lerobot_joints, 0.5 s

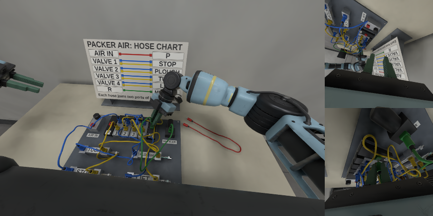R joints 102 9 -88 73 112 -77 -75, 453 75 90, -41 39 -82, -71 -71 1, 12. L joints 85 83 -50 74 131 -91 -76, 463 522 253, 26 -70 -67, 94 34 0, 26. Torso joints 435. Base. Head 5 50. Camera 175 7 522, 64 6 -76, 9 -100 0
{"right_j1.pos": 101.7, "right_j2.pos": 8.6, "right_j3.pos": -88.0, "right_j4.pos": 73.5, "right_j5.pos": 112.4, "right_j6.pos": -76.9, "right_j7.pos": -74.8, "right_grip.pos": 11, "left_j1.pos": 85.4, "left_j2.pos": 83.3, "left_j3.pos": -50.0, "left_j4.pos": 73.8, "left_j5.pos": 130.8, "left_j6.pos": -90.6, "left_j7.pos": -76.3, "left_grip.pos": 23, "t1.pos": 435.2, "forward.pos": 0.0, "left.pos": 0.0, "turn_left.pos": 0.0, "pan.pos": 5.4, "tilt.pos": 49.9}

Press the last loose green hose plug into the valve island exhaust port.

{"right_j1.pos": 101.5, "right_j2.pos": 9.4, "right_j3.pos": -88.1, "right_j4.pos": 75.7, "right_j5.pos": 111.1, "right_j6.pos": -75.1, "right_j7.pos": -74.2, "right_grip.pos": 0, "left_j1.pos": 85.4, "left_j2.pos": 83.2, "left_j3.pos": -50.0, "left_j4.pos": 73.7, "left_j5.pos": 130.8, "left_j6.pos": -90.7, "left_j7.pos": -76.4, "left_grip.pos": 23, "t1.pos": 435.2, "forward.pos": -0.1, "left.pos": -0.2, "turn_left.pos": 0.0, "pan.pos": 5.4, "tilt.pos": 49.8}
